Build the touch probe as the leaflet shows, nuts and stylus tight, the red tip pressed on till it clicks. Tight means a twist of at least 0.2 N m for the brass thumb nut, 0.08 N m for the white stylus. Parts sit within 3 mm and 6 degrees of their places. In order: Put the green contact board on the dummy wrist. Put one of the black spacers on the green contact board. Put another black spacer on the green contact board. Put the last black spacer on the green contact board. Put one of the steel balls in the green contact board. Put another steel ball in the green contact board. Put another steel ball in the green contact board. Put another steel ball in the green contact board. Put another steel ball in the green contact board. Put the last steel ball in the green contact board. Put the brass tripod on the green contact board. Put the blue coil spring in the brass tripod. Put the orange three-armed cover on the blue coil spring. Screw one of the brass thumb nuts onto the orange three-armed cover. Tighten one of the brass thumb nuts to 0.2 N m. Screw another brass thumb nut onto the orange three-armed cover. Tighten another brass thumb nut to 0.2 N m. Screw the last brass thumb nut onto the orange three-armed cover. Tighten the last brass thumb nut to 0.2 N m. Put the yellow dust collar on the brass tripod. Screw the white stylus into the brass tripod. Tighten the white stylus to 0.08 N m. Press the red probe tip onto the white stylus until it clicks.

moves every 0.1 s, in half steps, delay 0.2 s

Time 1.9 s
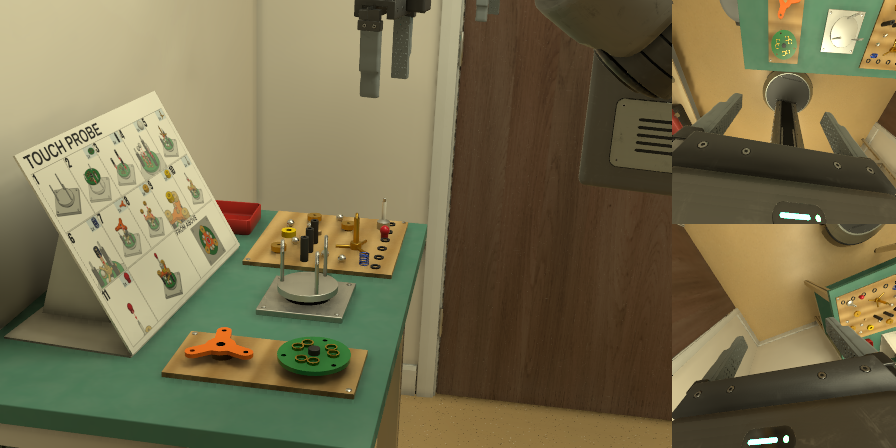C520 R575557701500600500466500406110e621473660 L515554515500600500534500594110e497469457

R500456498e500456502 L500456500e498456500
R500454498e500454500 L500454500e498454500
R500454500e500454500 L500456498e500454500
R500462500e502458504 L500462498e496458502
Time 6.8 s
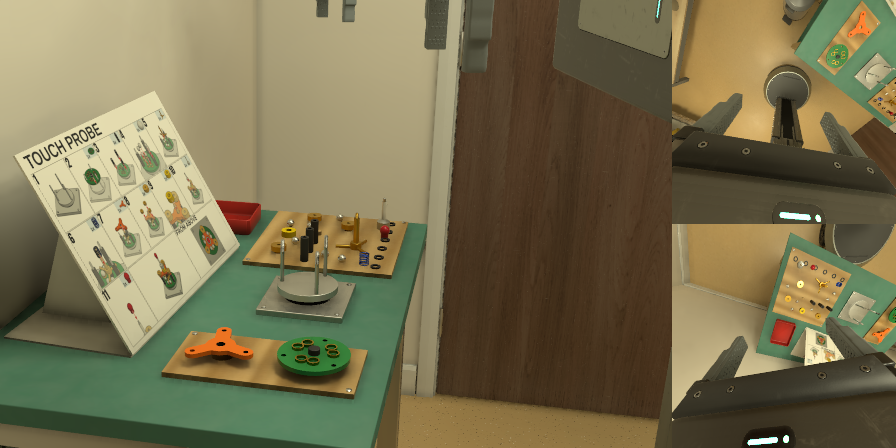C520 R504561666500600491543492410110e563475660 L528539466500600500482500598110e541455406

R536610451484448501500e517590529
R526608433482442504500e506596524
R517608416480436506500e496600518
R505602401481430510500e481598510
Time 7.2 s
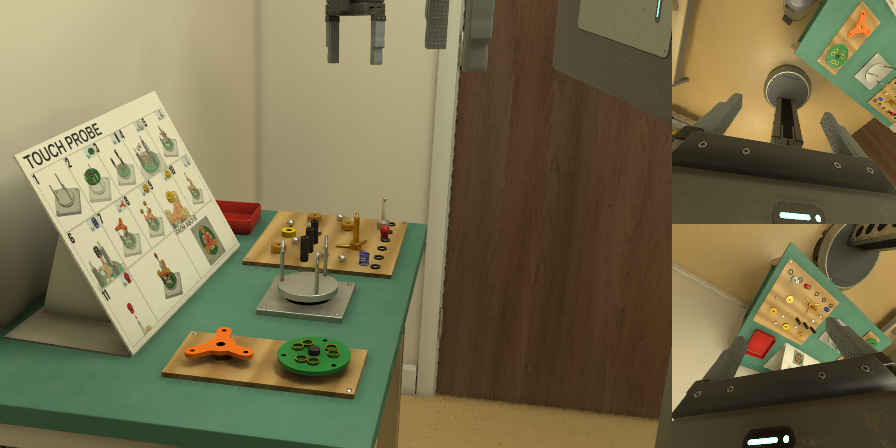C520 R512581660503598482568485429110e566492666 L528539466500600500482500598110e541455406

R496594390483426512500e466590501
R487582381483422516500
R481570375485418517500e445582487
R477554374488414519500e434568480
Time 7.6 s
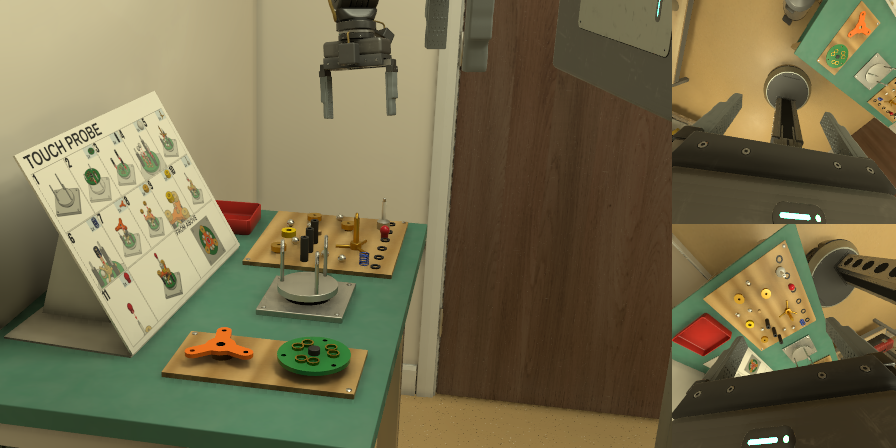C520 R512603638509595471596484477110e561510667 L528539466500600500482500598110e541455406

R471540376490412521500e425558471
R469530378492408523500e414544464
R467520382494406523500e410528458
R469510400498412522500e416510457
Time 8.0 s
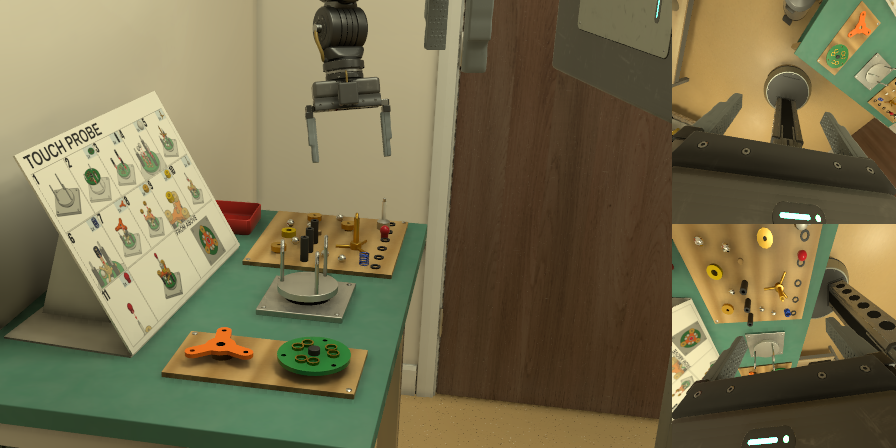C520 R508611618513595470596496527110e547522661 L528539466500600500482500598110e541454406

R468500413500416524500e418500455
R471492424502420524500e424488455
R470488438504422522500e428478454
R471484450508426521500e432470454
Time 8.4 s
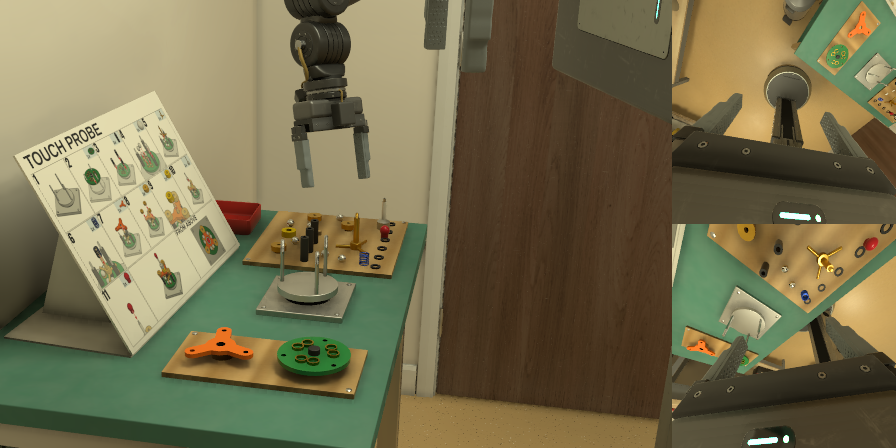C520 R502613599514596477565509575110e531522653 L528539466500600500482500598110e541455406

R472482460510432519500e440470455
R473480470510438517500e448468458
R476478478511446515500e457462464
R477480486511452515500e461464465
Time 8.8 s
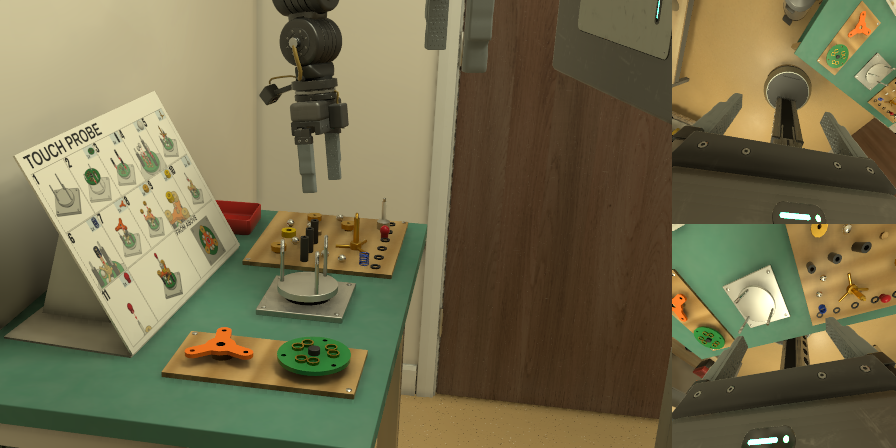C520 R497609589509599487521510597110e519517644 L528538466500600500482500598110e541454406

R481480492511460511500e467466469
R484482495509466509500e478472478
R488486497507476507500e486478481
R490490499505484506500e491484489
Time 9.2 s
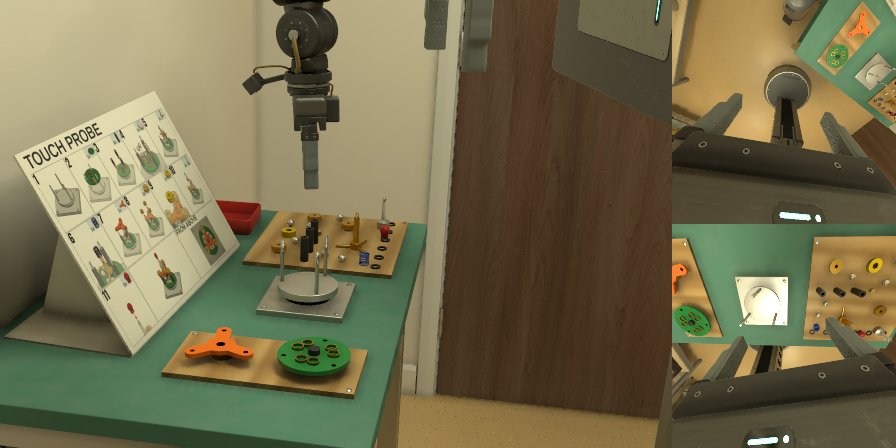C520 R492606587503600497490504599110e513510638 L528538466500600500482500598110e541454406

R494494499504490504500
hold
hold
hold
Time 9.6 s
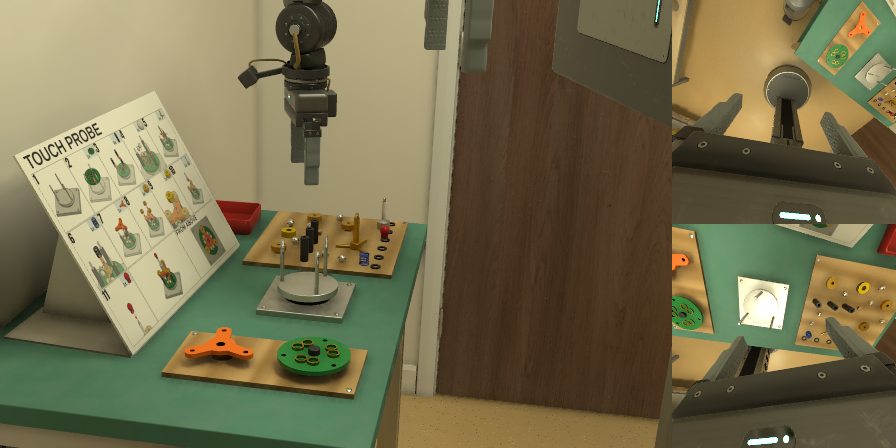C520 R491604587500600500479500598110e511508636 L528539466500600500482500598110e542455406

R502510480
R504520455
R505530425
R506536405
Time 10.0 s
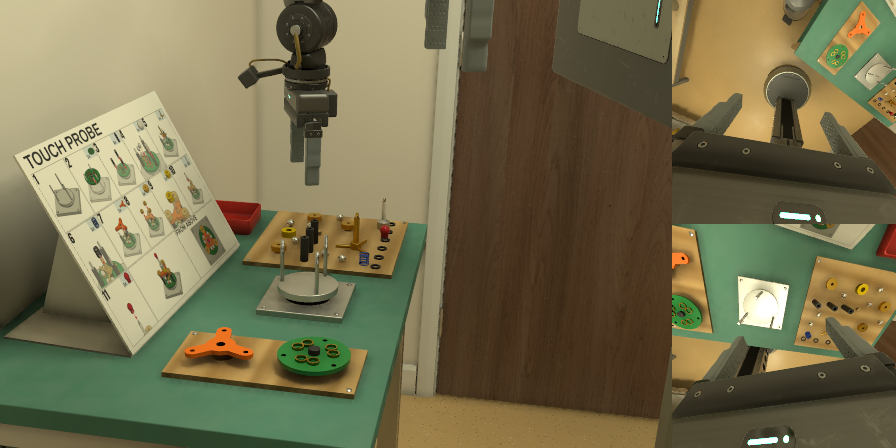C520 R491605585500600500479500598110e509509634 L528538466500600500482500598110e541455406

R506542393
R508544391500500498500e445534401
R508544393e453536400
R510544393e458536395
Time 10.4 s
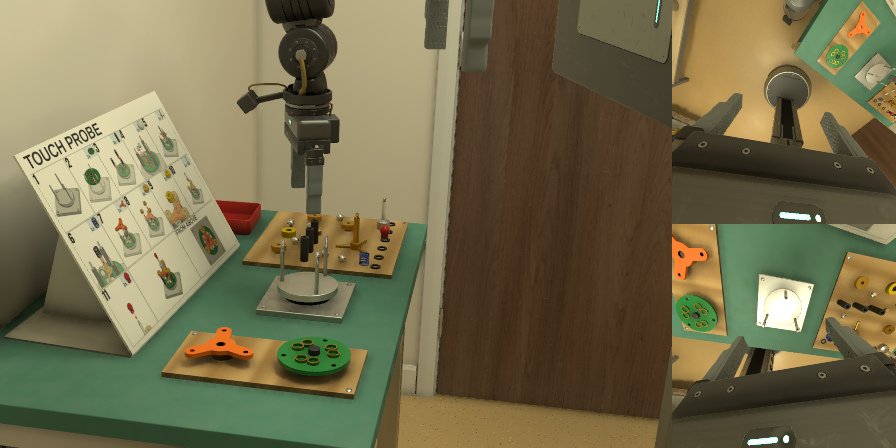C520 R492612567500600500479499598110e498515617 L528539466500600500482500598110e541455406

R511544395e467538397
R508544393e474542394
R508542393e481538395
R508544393
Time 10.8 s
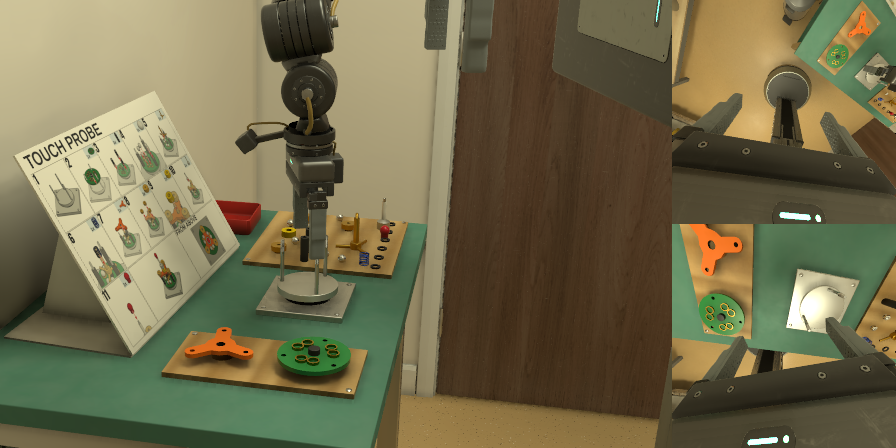C520 R494621547501600500479500598110e492523596 L528539466500600500482500598110e541455406

R509544399
R508536407498500500500
R508528427
R503520449
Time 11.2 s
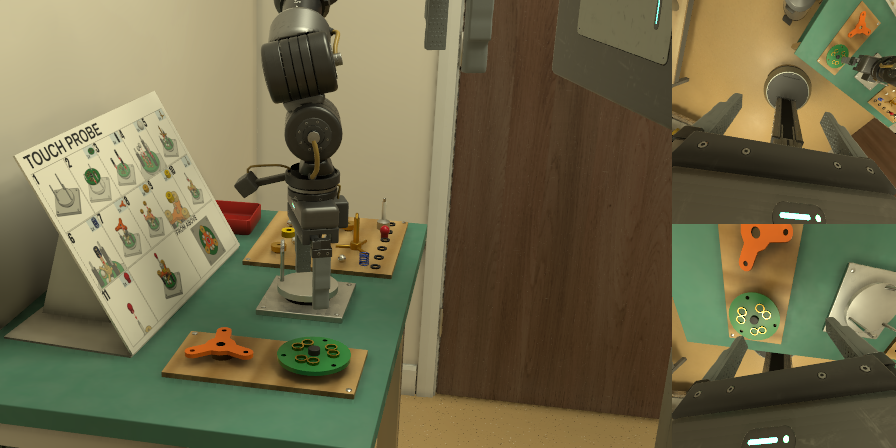C520 R495629526501600501479500598110e490530577 L528539466500600500482500598110e542455406

R502512474
hold
R500500500
hold
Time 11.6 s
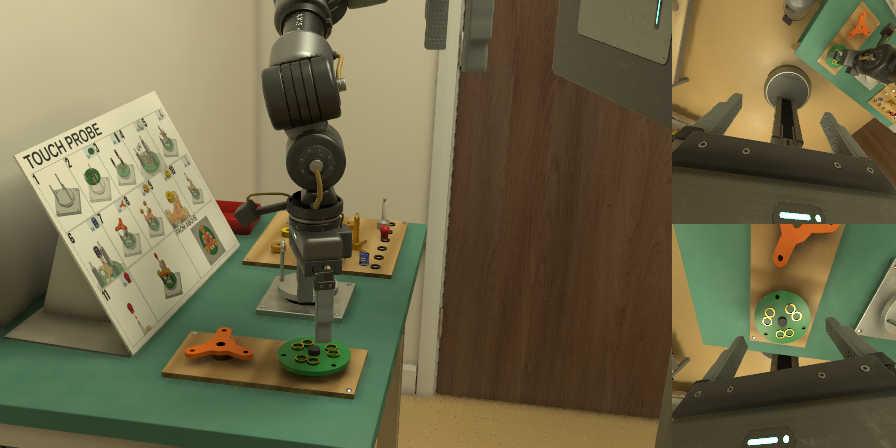C520 R496633517501600500479500598110e491533570 L528539466500600500482500598110e542455406

hold
hold
R502522500 Le494494501
R502544500500500502500
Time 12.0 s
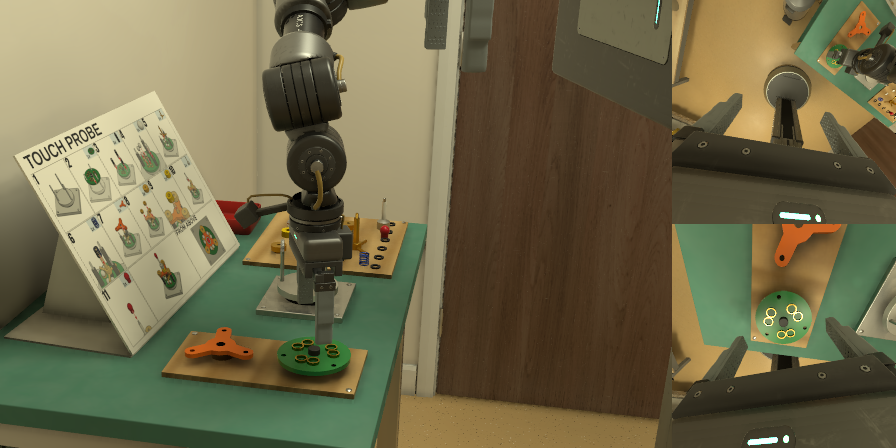C520 R496633518501600500479500598110e491533570 L528539466500600500482500598110e542455406

R504560502
R500560500
R500546500
R500532500
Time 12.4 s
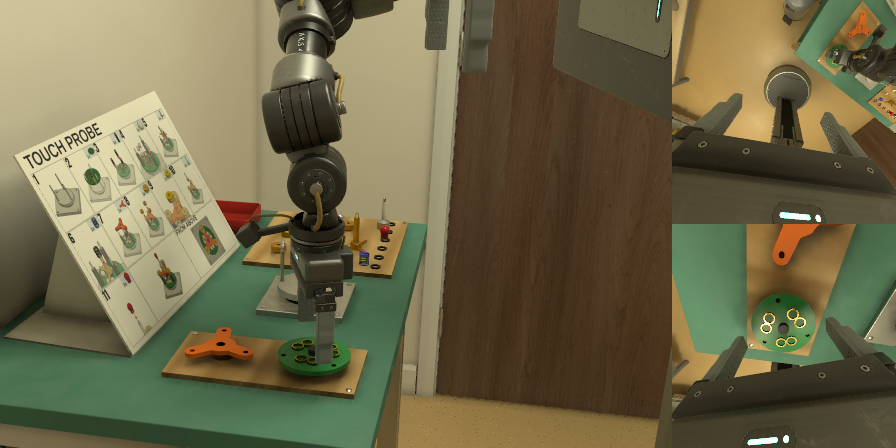C520 R496642518500600500479500598110e493539568 L528539466500600500482500598110e541454406

R500516500
hold
hold
hold
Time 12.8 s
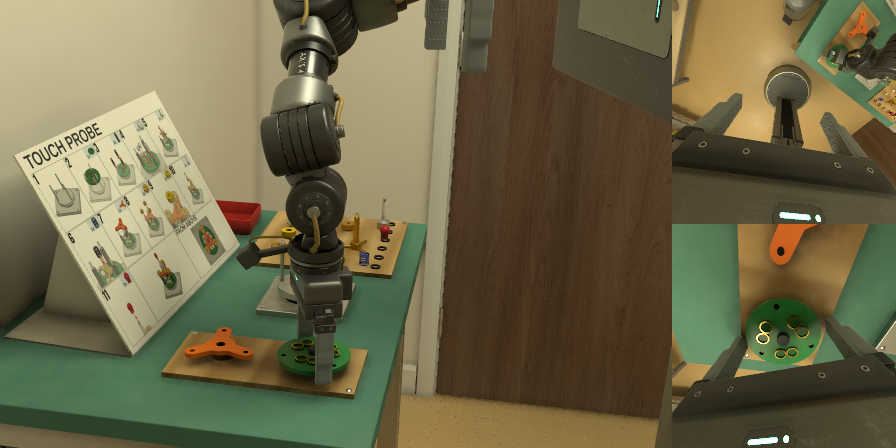C520 R496647518500600500479500598110e494542568 L528539466500600500482500598110e541454406

R500500500500500500478
hold
hold
hold
hold
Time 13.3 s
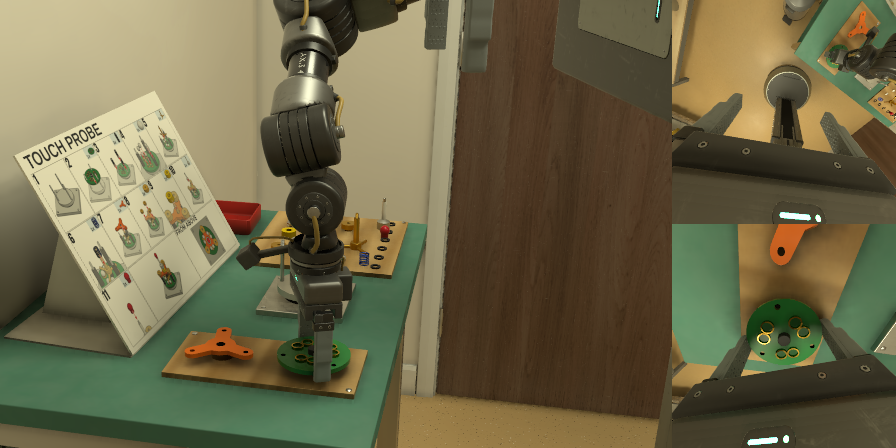C520 R496647518500600500479500598095e494542568 L528539466500600500482500598110e541454406

hold
R500500502500500500490
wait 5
R500474500
R500446500
R500410498
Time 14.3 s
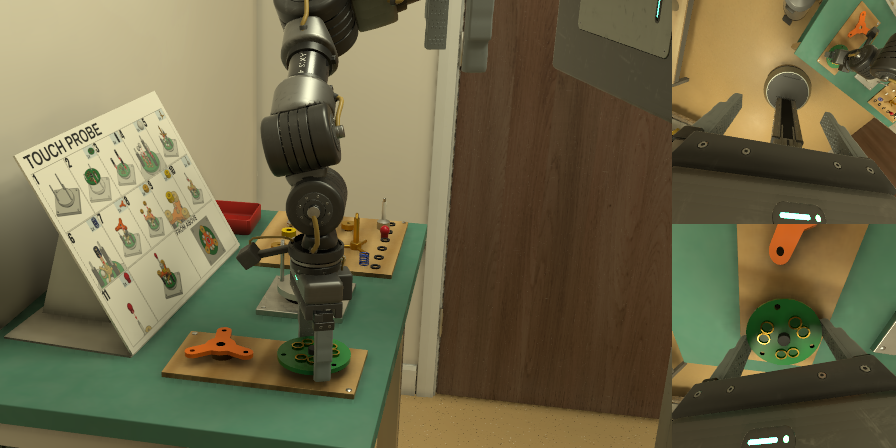C520 R497646518500600500479500598095e494542568 L528539466500600500482500598110e541454406

R500396504
R498392526500504500500e481424536
R497408556500510498500e486428564
R496442589500516498500
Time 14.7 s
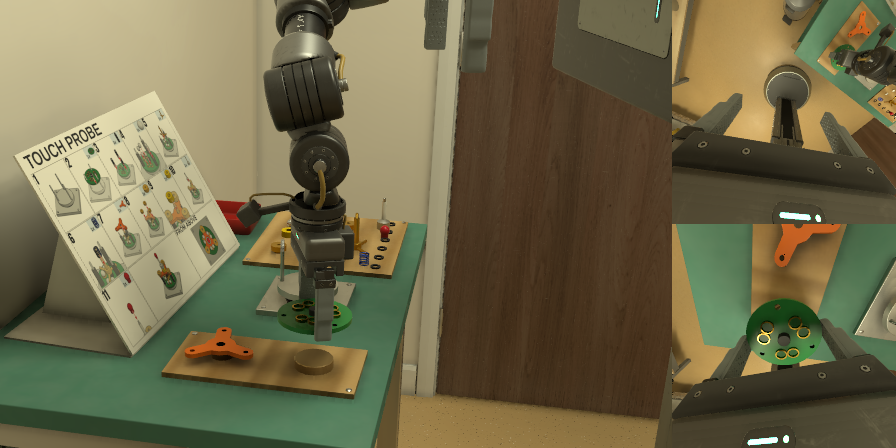C520 R496628519499600499479500598095e490530573 L528539466500600500482500598110e541454406

R494474611500522498500
R493494623500524500500
R491498623500522500500
R491500623502522500500
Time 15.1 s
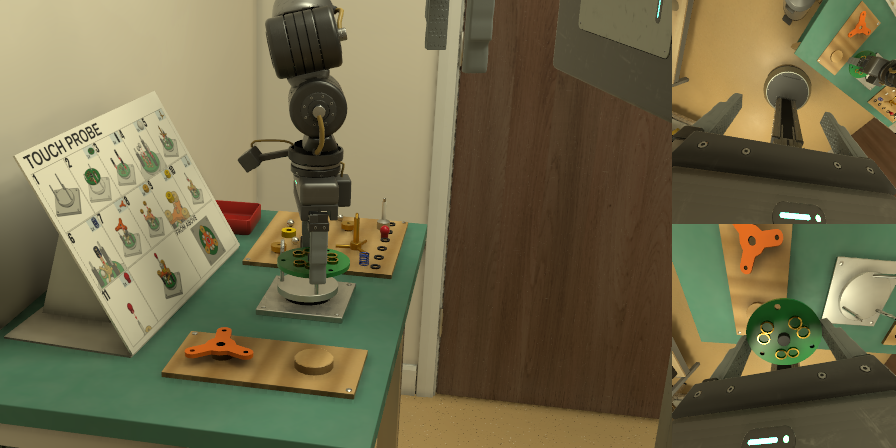C520 R495620538500600499492501600095e491523592 L528539466500600500482500598110e541454406

R493500621502522500500
R494500615500522500500e544488605
R496504607500520500500e545488596
R495516575500514500500
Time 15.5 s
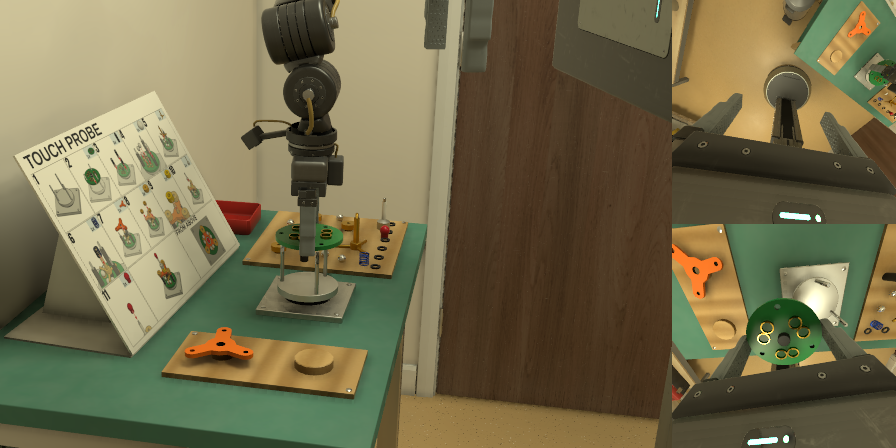C520 R493620561500600499507501600095e498522615 L528539466500600500482500598110e541454406

R498528540500508500500
R497522514
hold
hold
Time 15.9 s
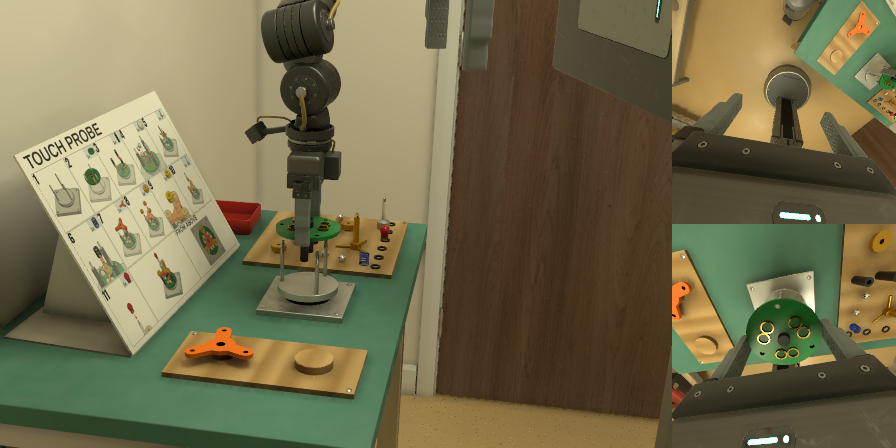C520 R493624572500600499513501599095e503523623 L528538466500600500482500598110e541454406

hold
hold
hold
hold
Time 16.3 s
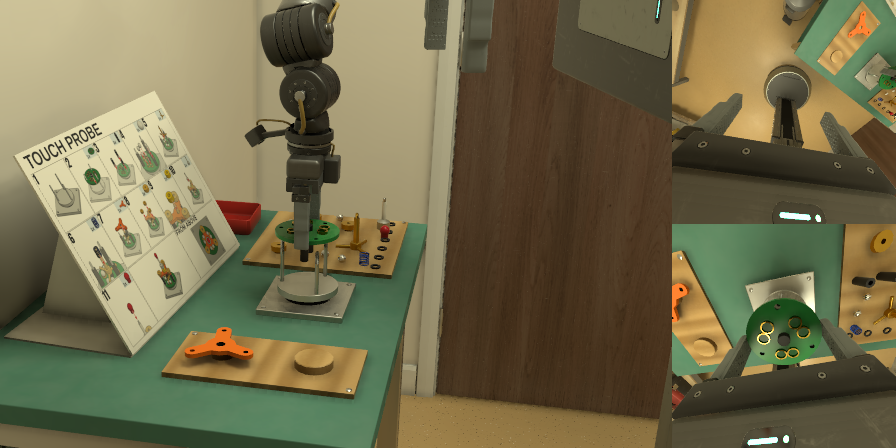C520 R493624572500600499513501599095e503523623 L528539466500600500482500598110e541454406

hold
hold
hold
R502508500
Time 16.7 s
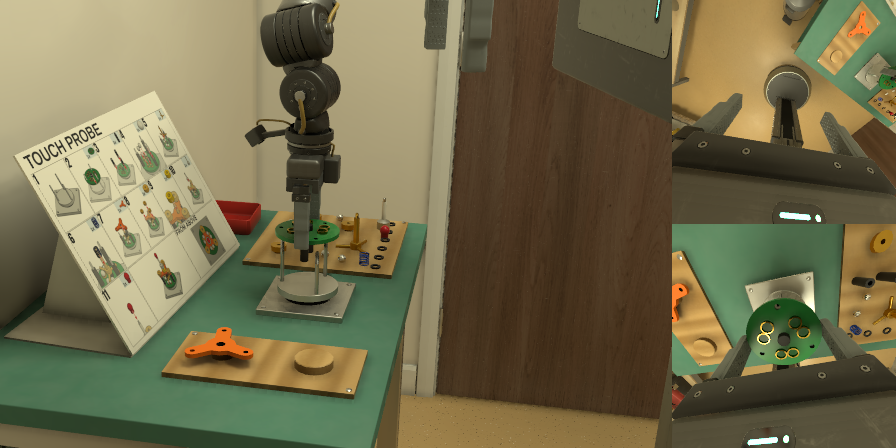C520 R492624572500600499513501599095e503523623 L528539466500600500482500598110e541454406

R502514500
R502518500
R502514498
R502514498
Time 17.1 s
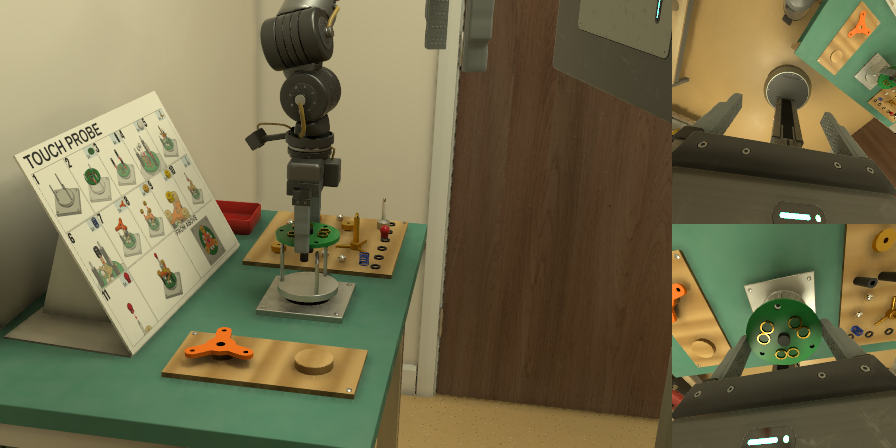C520 R493626572500600499513501599095e503524623 L528539466500600500482500598110e541454406

R500510498500500502500
R500506500
hold
hold
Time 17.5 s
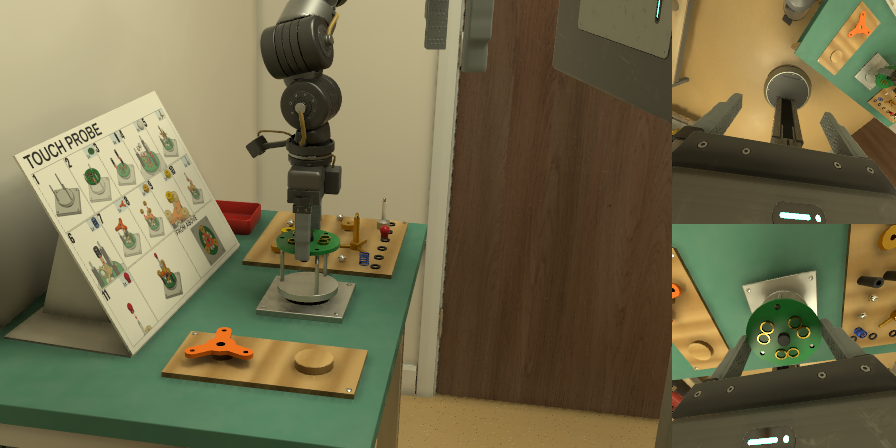C520 R493628571499600499513501599095e503526622 L528539466500600500482500598110e541454406

R500520500
R500538500
R500554500
R500554500
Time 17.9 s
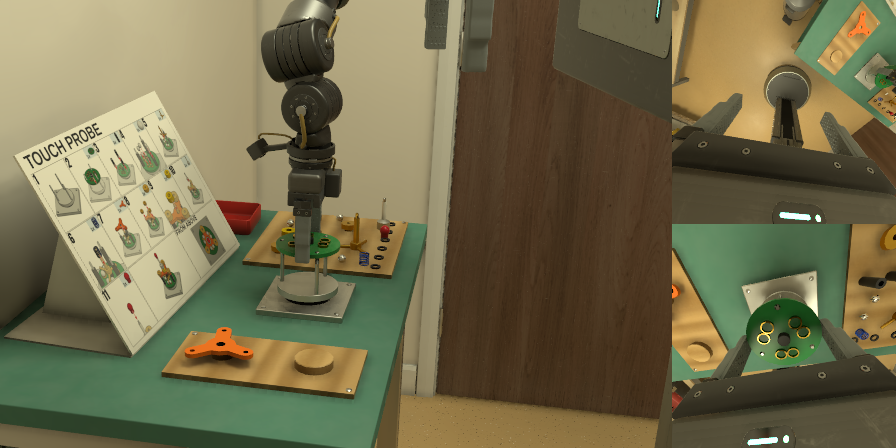C520 R493632571499600500513501599095e503528621 L528539466500600500482500598110e541454406

R498550500
R498540500
R500528500
R500518500
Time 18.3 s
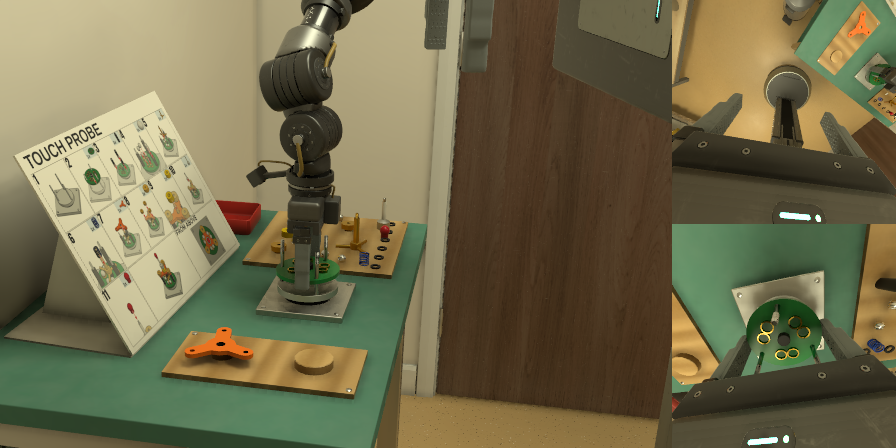C520 R493641571499600499513501599095e503534620 L528539466500600500482500598110e541454406

R500510500
R500504500500500500513
hold
R500500500
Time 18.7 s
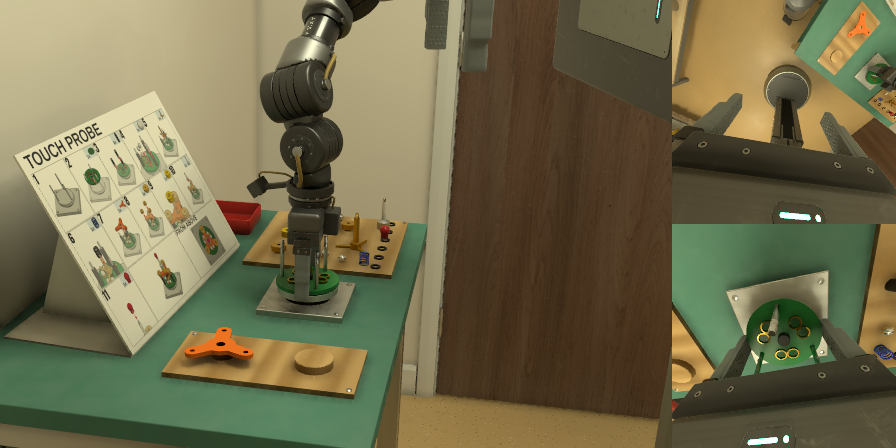C520 R493644571499600500513501599099e504536619 L528539466500600500482500598110e541454406

hold
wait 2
R500474500e494478501
R500448500
R498414500
